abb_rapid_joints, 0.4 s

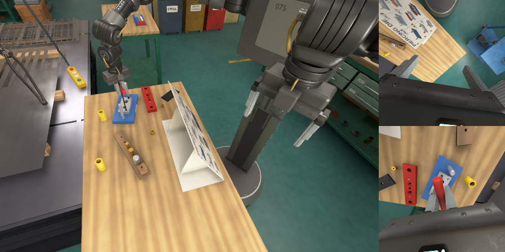R joints 94 58 -127 78 -58 9 -154, 495 -553 1022, 0 1 -100, 100 -7 0, 15. L joints 123 17 -103 97 -83 31 168, 510 132 1339, 0 0 -100, 0 100 0, 110. Torso joints 943. Base. Camera 845 163 1635, -52 -40 -76, -67 74 6
T_ROB_R: MoveAbsJ [94.2,58.2,-127.0,78.0,-57.6,9.1,-154.2], vmax, fine, tool0;
T_ROB_R: g_MoveTo 15.1;
T_ROB_L: MoveAbsJ [122.5,17.0,-103.0,97.1,-83.4,30.6,168.3], vmax, fine, tool0;
T_ROB_L: g_MoveTo 110.0;
Set_torso [943.3];
Set_base [0.0,0.0,0.0];

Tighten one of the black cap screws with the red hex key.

T_ROB_R: MoveAbsJ [93.8,58.0,-127.0,78.1,-57.2,8.5,-154.3], vmax, fine, tool0;
T_ROB_R: g_MoveTo 0.0;
T_ROB_L: MoveAbsJ [122.5,16.8,-103.1,96.7,-83.5,30.6,168.1], vmax, fine, tool0;
